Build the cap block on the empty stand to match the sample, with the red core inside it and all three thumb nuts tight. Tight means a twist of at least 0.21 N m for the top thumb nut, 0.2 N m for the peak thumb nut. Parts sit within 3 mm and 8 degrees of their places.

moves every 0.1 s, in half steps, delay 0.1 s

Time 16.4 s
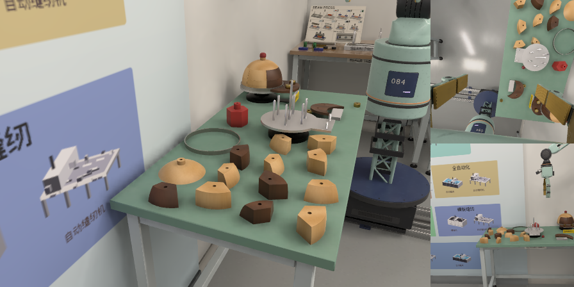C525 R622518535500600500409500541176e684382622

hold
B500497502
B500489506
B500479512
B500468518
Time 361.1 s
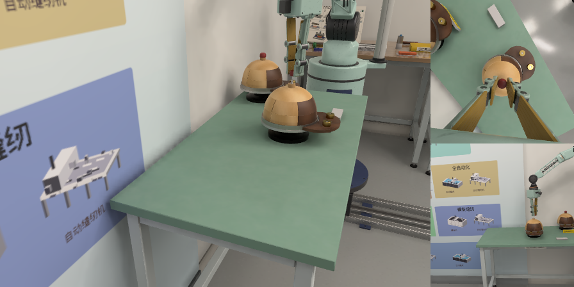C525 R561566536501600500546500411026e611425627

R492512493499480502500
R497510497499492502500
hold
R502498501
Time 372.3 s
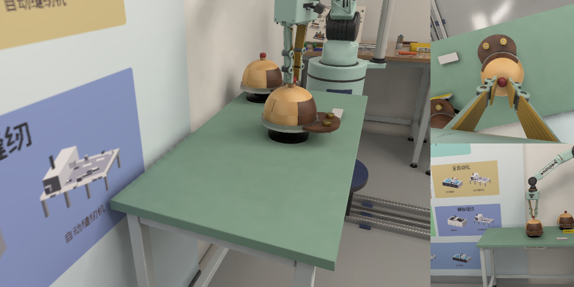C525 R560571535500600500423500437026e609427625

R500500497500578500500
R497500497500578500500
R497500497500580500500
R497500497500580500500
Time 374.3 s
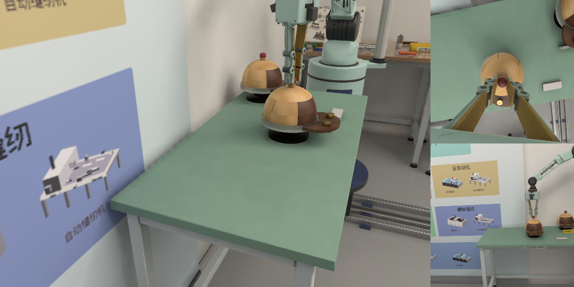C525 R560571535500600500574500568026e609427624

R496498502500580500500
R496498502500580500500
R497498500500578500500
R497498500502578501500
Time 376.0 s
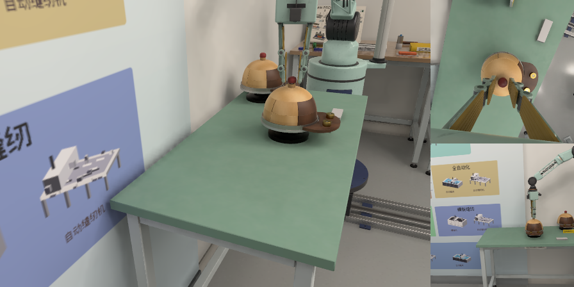C525 R559571535500600500598500479037e609427624

R500500500500426500500
R500500500499422502500
R500500500500422500500
R500500500500422500500
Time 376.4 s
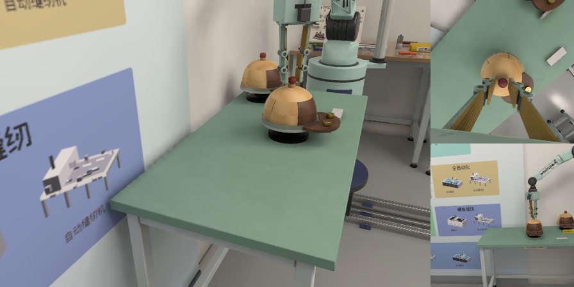C525 R559571535500600500594500533037e609427624

R498500499500422500500
R500498500500422500500
R500500500500422500500
R500500500500424500500
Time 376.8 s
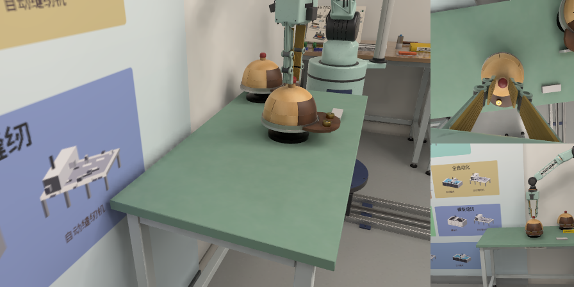C525 R559571535500600500559500581037e609427624

R500500500500422500500
R500500500500422500500
R500500500500424500500
R500500500500422500500
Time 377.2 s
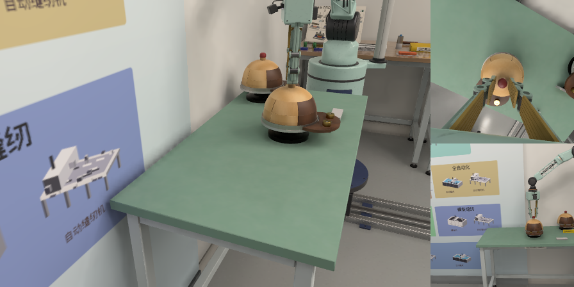C525 R559571535500600500502500600037e609427624

R500500500500422500500
R500500500500422500500
R500500500500424500500
R500500500500424500500
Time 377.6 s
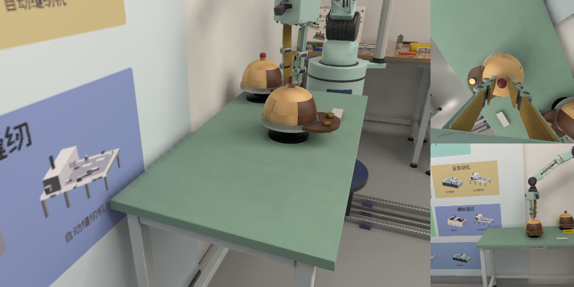C525 R559571535500600500445500583037e609427624

R500500500500422500500
R500500500500422500500
R500500500500422500500
R500500500500422500500
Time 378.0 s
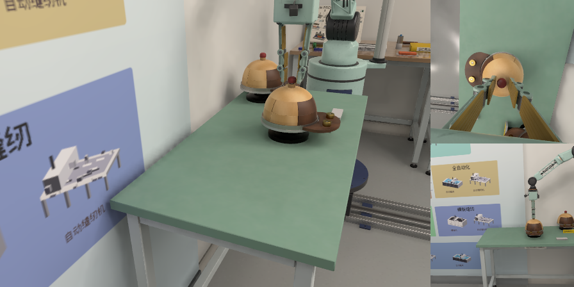C525 R559571535500600500407500537037e609427624

R500500500500422500500
R500500500500422500500
R500500500500424500500
R500500500499424502500
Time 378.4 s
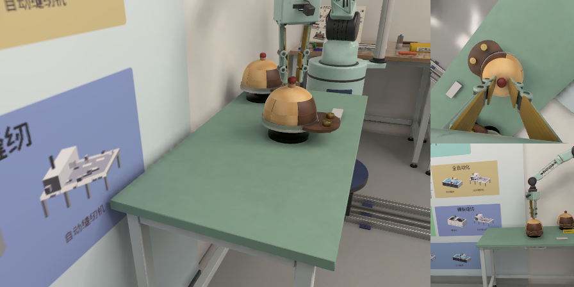C525 R559571535500600500403500477037e609427624

R500500500499422502500
R500500500500422500500
R500500500500422500500
R500500500500422500500
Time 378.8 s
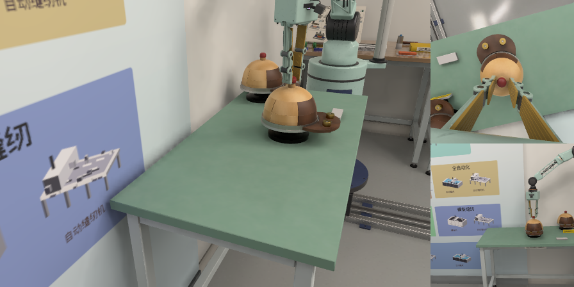C525 R559571535500600500433500426037e609427624

R502498501500424500500
R500502500500422500500
R500500500500422500500
R500500500500422500500
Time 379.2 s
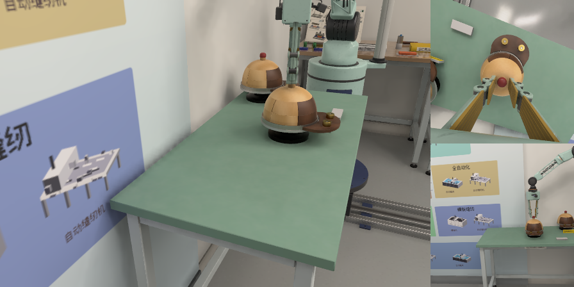C525 R559571535500600500487500401037e609427624

R500500500500422500500
R500500500500422500500
R500500500500422500500
R500500500500426500500
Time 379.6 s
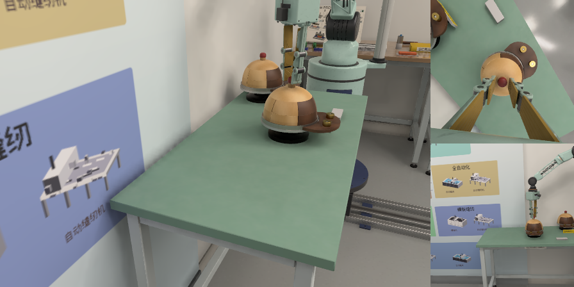C525 R559571535500600500546500411037e609427624

R500500500500454500500
R500500500500484500500
hold
R500500500500502500463
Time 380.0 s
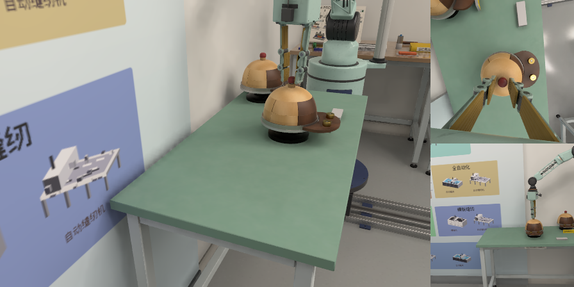C525 R559571535500600500575500434037e609427624

hold
hold
hold
hold
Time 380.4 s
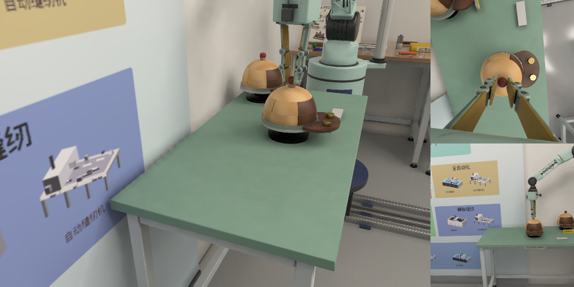C525 R560571535500600500575500434027e609427624

hold
hold
hold
R499500502500534500500
R499500502500568500500
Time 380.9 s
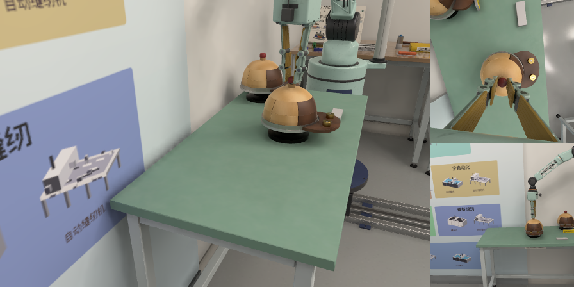C525 R560571535500600500573500431026e609427624

R500500500500580500500
R500500500500580500500
R500500500500580500500
R500500500500580500500
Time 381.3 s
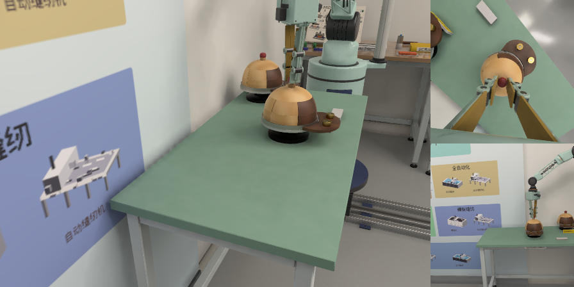C525 R560571535500600500520500402026e609427624

R498500499500580500500
R498500499500580500500
R498500499500580500500
R498500499500578500500
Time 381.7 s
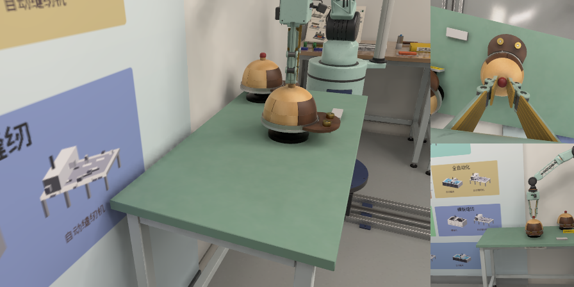C525 R560571535500600500459500409026e609427624

R498498499500578500500
R500498497500580500500
R500498497500580500500
R500498497500578500500
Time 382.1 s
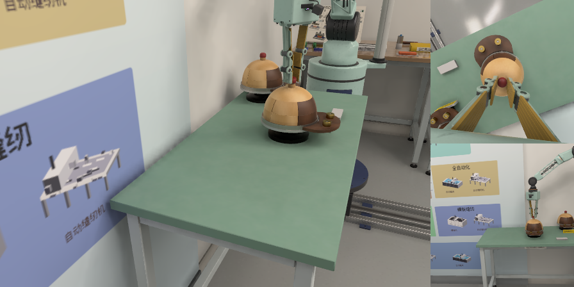C525 R560571535500600500414500450026e609427624

R497498497500578500500
R497498497500580500500
R497498497500580500500
R497498497497578500500
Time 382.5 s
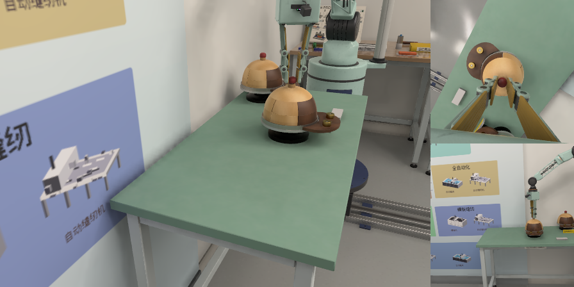C525 R560572535500600501400500509026e609427624

R497498497499578502500
R497498497500580500500
R497498497500580500500
R497498497499580502500
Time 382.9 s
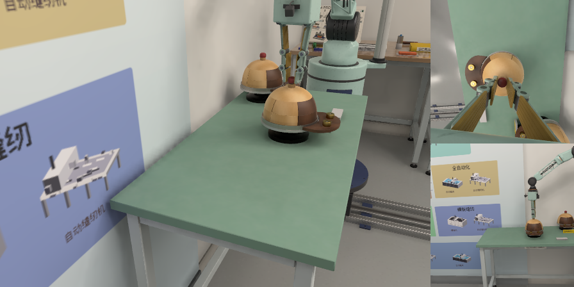C525 R560572535501600501424500565026e609427624

R497498497499580502500
R496498499499578502500
R496498499499578502500
R496498499499580502500
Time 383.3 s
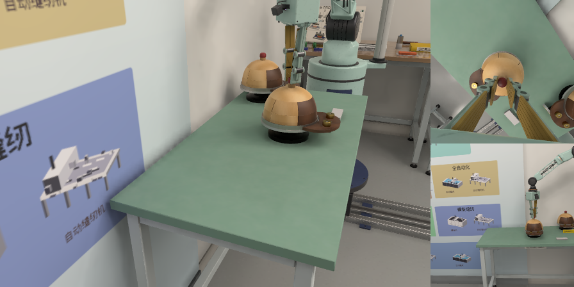C525 R560572535500600500475500597026e609427624

R496498499500580500500
R496498499500580500500
R496498499500578503500
R496498499500578503500
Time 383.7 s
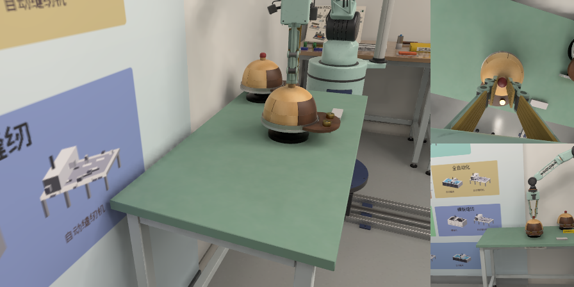C525 R560572535501600500536500593026e609427624

R496498499500580500500
R496498499500580500500
R497498500500580500500
R496498502502578501500
